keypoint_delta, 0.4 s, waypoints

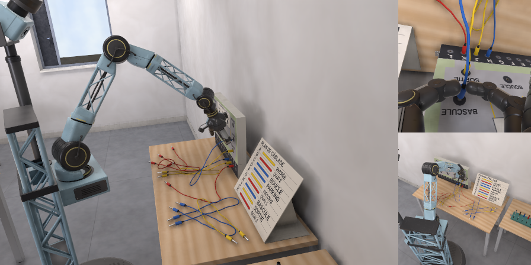R 92 680 1573, 33 92 21, -33 -10 94, 6, tips 0 -18 158, 30 115 165, 0 12 160, -30 114 166. Base. Camera 888, -3 37 93, 100 7 0

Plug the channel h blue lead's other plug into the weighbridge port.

R503505502501498507504499495t500515492i500489507m500480487r500488508 B500500500
